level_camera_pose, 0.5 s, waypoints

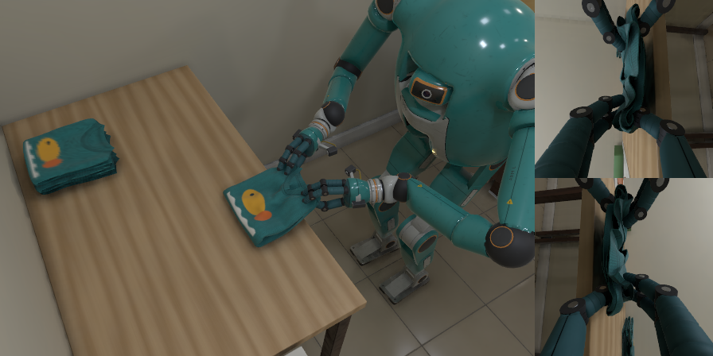R 48 942 823, -58 9 -81, -5 -100 -7, 4, tips 0 -14 147, 12 6 147, -12 7 147. L 103 941 729, -99 8 -8, 8 100 1, 0, tips 0 11 146, 12 -6 148, -12 -6 147. Base. Camera 1793, 0 76 64, 100 0 0
R512736456442509419495400493004t500500500i500500500m500500500 L526735432401508492508600501000t500500500i500500500m500500500 B500500500

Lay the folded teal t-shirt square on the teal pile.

R496690447448546428474411462000t500521490i500484492m500484492 L510689423412546493546589503000t500479490i500516492m500516493
